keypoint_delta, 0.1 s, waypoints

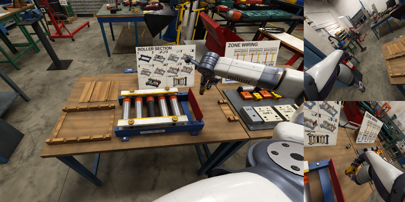R 284 463 543, 0 100 1, 69 -1 72, 21, tips 16 28 124, 23 65 125, 6 64 125, -10 43 56, -22 42 50. L -530 169 88, -19 91 38, 41 42 -81, 96, tips 15 12 123, 21 -106 124, 4 -106 125, -13 -107 122, -28 -104 102. Base. Camera 653, 0 72 69, 100 0 0

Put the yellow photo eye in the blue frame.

R481500458513499505482500492t501514496i499494498m500492497r500499500l501499500 L500500500500500499500500499 B500500500
